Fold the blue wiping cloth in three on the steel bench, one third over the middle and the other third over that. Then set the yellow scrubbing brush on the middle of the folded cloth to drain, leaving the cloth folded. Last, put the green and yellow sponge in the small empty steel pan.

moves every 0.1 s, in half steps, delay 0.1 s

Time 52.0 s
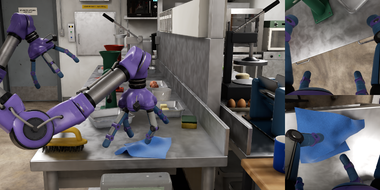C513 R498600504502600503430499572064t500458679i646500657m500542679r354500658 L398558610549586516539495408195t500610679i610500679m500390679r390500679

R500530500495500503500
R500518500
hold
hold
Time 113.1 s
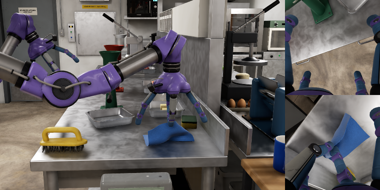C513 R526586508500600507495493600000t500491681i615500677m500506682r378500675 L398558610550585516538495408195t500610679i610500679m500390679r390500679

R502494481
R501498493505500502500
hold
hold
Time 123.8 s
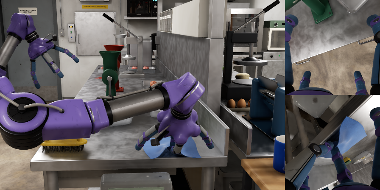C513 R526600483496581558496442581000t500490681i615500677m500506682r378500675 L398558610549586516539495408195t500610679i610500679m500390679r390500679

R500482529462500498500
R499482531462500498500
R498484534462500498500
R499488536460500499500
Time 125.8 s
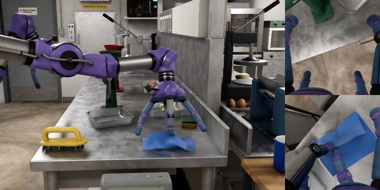C513 R526596510505591459497542591000t500492681i615500677m499508683r378500675 L398558610549586516539495408195t500610679i610500679m500390679r390500679

R500500500
hold
hold
hold
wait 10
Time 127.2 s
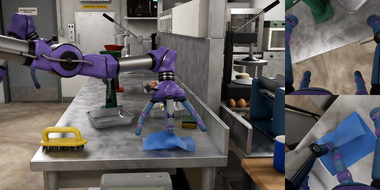C513 R526596510505591459497541591000t500492681i615500677m499507683r378500675 L398558610549585516539495408195t500610679i610500679m500390679r390500679

hold
hold
hold
hold
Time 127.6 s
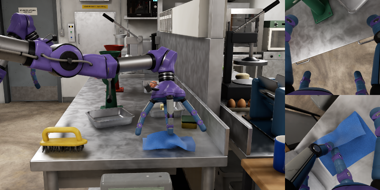C513 R526596510505591459497541591000t500492681i615500677m499507683r378500675 L398558610549585516539495408195t500610679i610500679m500390679r390500679

hold
hold
hold
hold
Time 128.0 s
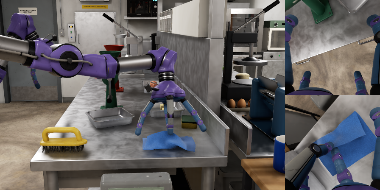C513 R526596510505591459497541591000t500492681i615500677m499507683r378500675 L398558610549585516539495408195t500610679i610500679m500390679r390500679

hold
hold
hold
hold
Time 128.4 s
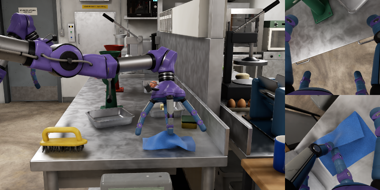C513 R526596510505591459497541591000t500492681i615500677m499507683r378500675 L398558610549585516539495408195t500610679i610500679m500390679r390500679

hold
hold
hold
hold
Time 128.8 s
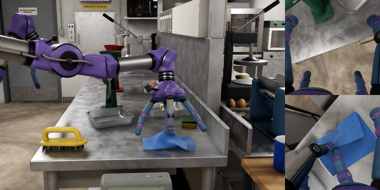C513 R526596510505591459497541591000t500492681i615500677m500507683r378500675 L398558610549585516539495408195t500610679i610500679m500390679r390500679

hold
hold
hold
hold
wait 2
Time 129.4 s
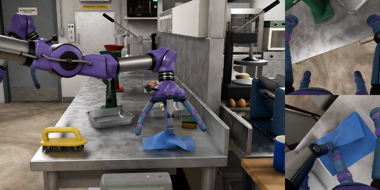C513 R526596510505591459497541591000t500492681i615500677m500507683r378500675 L398558610549585516539495408195t500610679i610500679m500390679r390500679

hold
hold
hold
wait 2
R498506510504500500500
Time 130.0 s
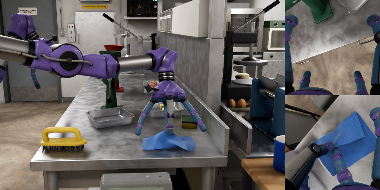C513 R526596510505591459497541591000t500492681i615500677m500507683r378500675 L398558610549585516539495408195t500610679i610500679m500390679r390500679

R495514518509500500500
R496518520508500498500
R497520517505500497500
R498522514500500496500
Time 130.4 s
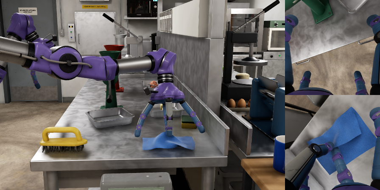C513 R525599514505593463497537593000t500492681i615500677m500507683r378500675 L398558610549585516539495408195t500610679i610500679m500390679r390500679

R499522512497498495500
hold
R501504502499500498500
hold
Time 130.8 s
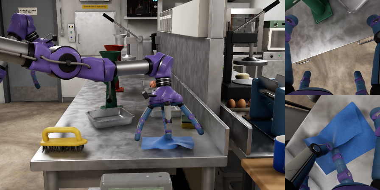C513 R525602516508592462497538592000t500492681i615500677m500507683r378500675 L398558610549586516539495408195t500610679i610500679m500390679r390500679

hold
hold
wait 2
R500498504503500501500
R498498510507500501500t500510493i505500498m500483491r497500498
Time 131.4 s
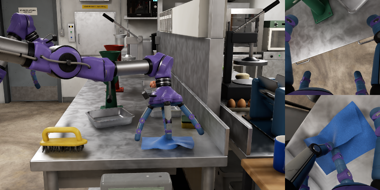C513 R525602516508592462498538592000t500492681i615500677m500507683r378500675 L398558610549585516539495408195t500610679i610500679m500390679r390500679

R500496513509500500500t500497496i516500492m500499496r488500492
R500496513509500500500t500488499i527500483m500514497r486500491
R500488522509500500500t500487499i522500485m499518498r481500486
R499480529510498502500t500485500i514500489m499523500
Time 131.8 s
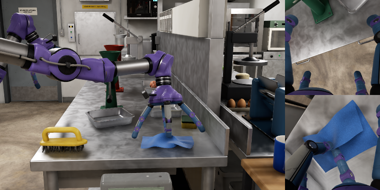C513 R525602518508594467498534594000t500489679i626500672m501508682r371500670 L398558610549585516539495408195t500610679i610500679m500390679r390500679

R498470532511496504500t500493500i507500494m500511499r491500492
R498462528511494504500m500503499
R499456516509484509500
R501454506505476515500
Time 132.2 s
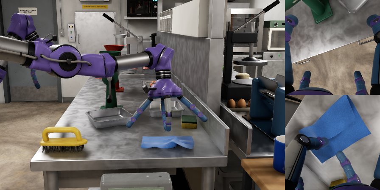C513 R524596525507596475494526596033t500474679i646500658m500527679r355500658 L398558610549586516539495408195t500610679i610500679m500390679r390500679

R503456501502476514500m500499500
R500464500502480513500
R498482501
R500492500501496502500
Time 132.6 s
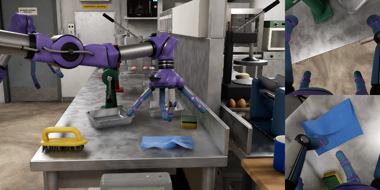C513 R524587526501598478476522595032t500474679i646500657m500526679r354500657 L398558610549585516539495408195t500610679i610500679m500390679r390500679

hold
hold
R499506498502486504500t500494500m500506500
R496512497504470505500t500482500m500518500
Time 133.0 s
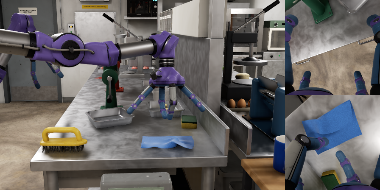C513 R524586526501598478474521594032t500474679i646500657m500526679r354500657 L398558610549585516539495408195t500610679i610500679m500390679r390500679

R495516494506462504500t500481500m500520500
R495514494506462504500
R497512493507462505500
R497512495507464505500
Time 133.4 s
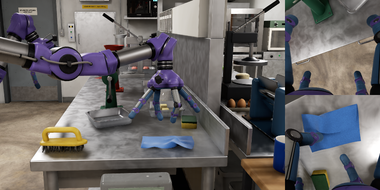C513 R523589525503598483451517585070t500455679i646500657m500544679r354500657 L398558610549585516539495408195t500610679i610500679m500390679r390500679

R497514493506464504500
R496514495504462505500
R496514495505462506500
R496512495507464505500
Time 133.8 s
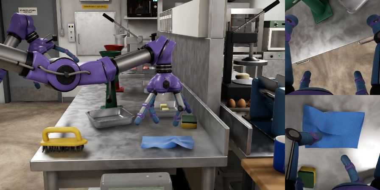C513 R523591524504599488428511568073t500454679i646500657m500547679r354500657 L398558610549585516539495408195t500610679i610500679m500390679r390500679

R497514493506464504500
R497514493506464504500
R497514495507464505500
R497512495507462505500
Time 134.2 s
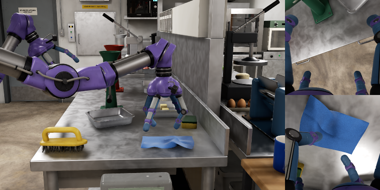C513 R522594523503600493413506549073t500454679i646500657m500547679r354500657 L398558610549585516539495408195t500610679i610500679m500390679r390500679

R496512495507462505500
R497512495504466505500
R498508496504480503500
hold
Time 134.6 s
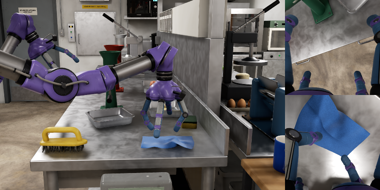C513 R521597522500600498402500520073t500454679i646500657m500547679r354500657 L398558610549585516539495408195t500610679i610500679m500390679r390500679

R500500500
R500500500500500500500
R500500500
R500502500
R501510502
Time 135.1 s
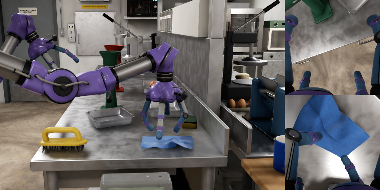C513 R521597522499600499401500517073t500454679i646500657m500547679r354500657 L398558610549585516539495408195t500610679i610500679m500390679r390500679

R501522502500498500500
R498528501500496500500
R498530501
R500528500500496500500
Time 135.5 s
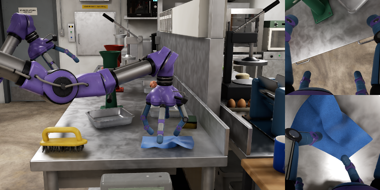C513 R521602522499600499401499516073t500454679i646500657m500547679r354500657 L398558610549585516539495408195t500610679i610500679m500390679r390500679

R500522500
R500512500
hold
hold
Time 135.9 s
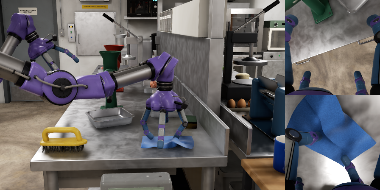C513 R521606522499600499401499514073t500454679i646500657m500547679r354500657 L398558610549585516539495408195t500610679i610500679m500390679r390500679

R500500500
hold
R500502500
R500504500
R500508500
R500508500
R500508500t500499500
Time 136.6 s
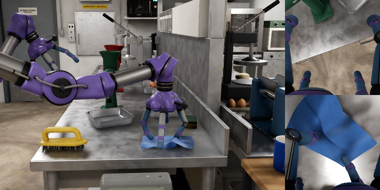C513 R521606522499600499401500514073t500454679i646500657m500547678r354500657 L398558610549585516539495408195t500610679i610500679m500390679r390500679

hold
hold
Rt500498501
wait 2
R497508499500504500500m500501501
R492508497502510499500
R484508494502520499500t500498501
R476508492500530500500
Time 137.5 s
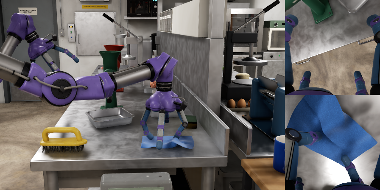C513 R520606523500600500402500517073t500453679i646500657m500546679r354500657 L398558610549585516539495408195t500610679i610500679m500390679r390500679

R473510491500536500500
R472510489501538502500t500499500m499502501
R478510491499546503500m499503502
R488510497499556503500m500504502
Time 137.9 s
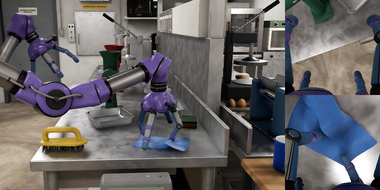C513 R516606521502600500409501541072t500452679i646500657m500544678r354500657 L398558610549585516539495408195t500610679i610500679m500390679r390500679

R494510501501562502500
R497510499501566502500t500501500m499506502
R497510499501568502500m498506502
R498510501501568502500m498506502
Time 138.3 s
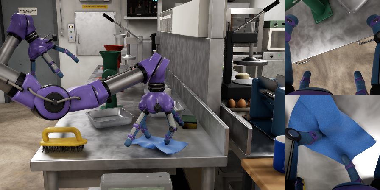C513 R514606520501600500435501576072t500453679i646500657m501545679r354500657 L398558610549585516539495408195t500610679i610500679m500390679r390500679

R498508501499568503500t500499500
R499508498499568503500m497505501
R499510498500568500500m497505501
R499508498500568500500
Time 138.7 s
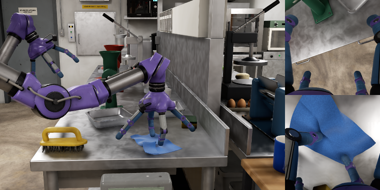C513 R514606520500600500473500596073t500454679i646500657m501547679r354500657 L398558610549585516539495408195t500610679i610500679m500390679r390500679

R498508501501568502500t500498501
R498508501499568503500m498503501
R497510499498568501500m498502501
R497510499500568500500t500497501
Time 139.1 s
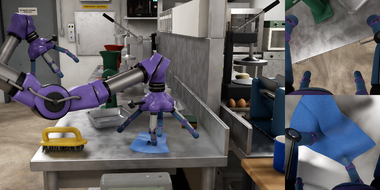C513 R514606520500600500529500596075t500454678i646500657m500549679r354500657 L398558610549585516539495408195t500610679i610500679m500390679r390500679

R499508498501568502500m499501501
R499508494501562502500
R499508483500552500500
R497508470500544500500t500498501m499500500
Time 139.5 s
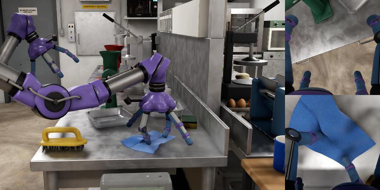C513 R514606520500600500566500575075t500453679i646500657m499549679r354500657 L398558610549585516539495408195t500610679i610500679m500390679r390500679

R499510461501540502500
R500510453501538502500
R499510447500538500500m500499500
R499510443500540500500
